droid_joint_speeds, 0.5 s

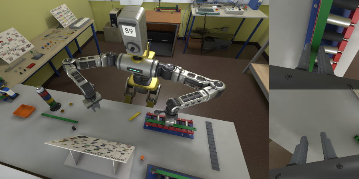R joints 101 48 -96 114 -82 89 -2, 400 -179 927, 0 0 -100, 92 -40 0, 28. L joints 90 82 -90 132 -90 89 -32, 311 308 886, 0 0 -100, -99 -15 0, 15. Torso joints 345. Base. Camera 745 279 1665, -61 -28 -74, -37 93 -4

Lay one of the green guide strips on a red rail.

[0.00, 0.00, 0.00, 0.00, 0.00, 0.00, 0.00, 0.75, -0.04, -0.01, -0.03, 0.00, -0.05, -0.05, 0.01, 1.00, 0.000, 0.000, 0.000, 0.000]
